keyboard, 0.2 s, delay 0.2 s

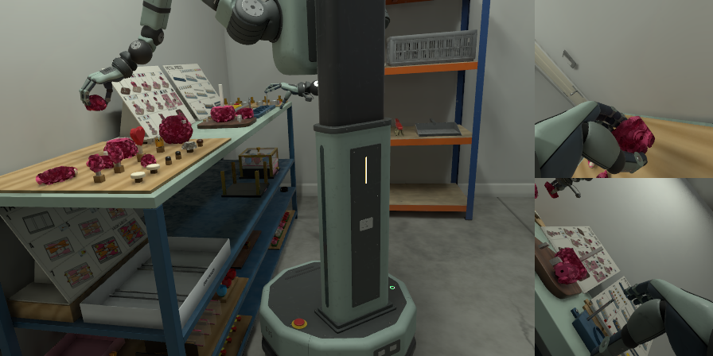R 19 163 1820, -77 63 13, -63 -77 -4, 81, tips 13 -10 103, 18 89 104, 3 89 105, -11 90 102. L -522 77 1191, -40 92 2, 66 27 70, 45, tips 12 -9 104, 18 -66 106, 3 -66 105, -10 -65 102. Base. Camera 1026, -2 28 96, 100 7 0

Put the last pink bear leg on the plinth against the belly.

L> d20 r4 w38 e6 l1 x15
